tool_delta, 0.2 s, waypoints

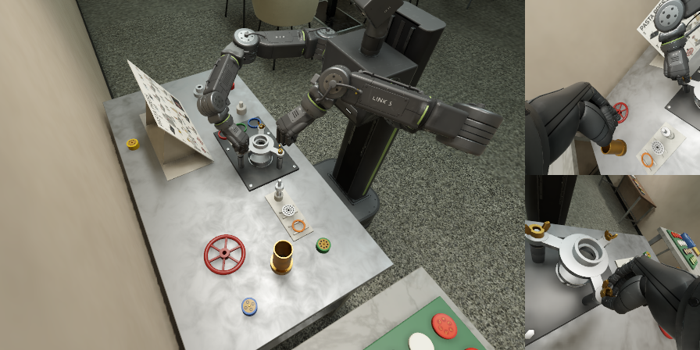R -83 798 718, -7 100 5, 89 9 -45, 9, tips 13 26 104, 20 50 105, 5 46 104, -9 36 47, -18 35 42. L 66 578 546, 0 100 0, 96 0 28, 0, tips 18 -37 67, 15 -40 105, 5 -36 63, -8 -34 56, -19 -32 50. Base. Camera 916, 0 80 60, 100 0 0

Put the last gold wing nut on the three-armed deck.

R500500503500500500491t502510497i499491497m500498500r501499501l501499501 L501500500500500502500t500500501i500500500m500500500r500500500l500500500 B500501500
